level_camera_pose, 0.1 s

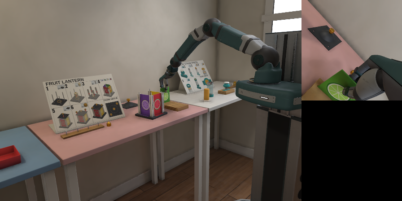R 87 325 1603, 5 100 5, -65 0 76, 1, tips 15 38 125, 22 54 126, 4 54 126. Base. Camera 437, -1 24 97, 100 4 0
R522581651505600505435500576001t500500500i500500500m500500500 B500500500

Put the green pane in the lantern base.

R522580651505600505435500576000t500503500i500497500m500499499
